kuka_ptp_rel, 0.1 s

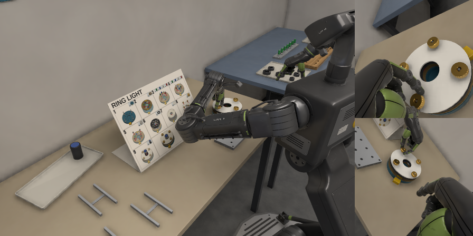R joints 89 85 -66 137 102 -68 10, 328 -231 1040, 0 2 -100, 71 71 1, 72, tips 15 -12 123, 15 105 124, 7 44 75, -10 40 67, -21 39 59. L joints 63 34 -62 104 61 -70 16, 501 54 906, 0 0 -100, -70 72 0, 1, tips 3 -35 125, 27 -59 125, 7 -44 72, -10 -41 64, -21 -40 57. Torso joints 384. Base. Camera -379 850 1614, 71 -44 -55, -54 -84 -2

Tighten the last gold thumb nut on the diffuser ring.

R: GRIP(71.7)
L: PTP_REL {A1 0.00, A2 0.01, A3 0.00, A4 0.05, A5 -0.01, A6 -0.01, A7 0.03}
L: GRIP(3.0)
L: SET_thumb({thumb_x -1.8, thumb_y 1.8, thumb_z -0.2})
L: SET_index({index_x 1.9, index_y -2.0, index_z -0.2})
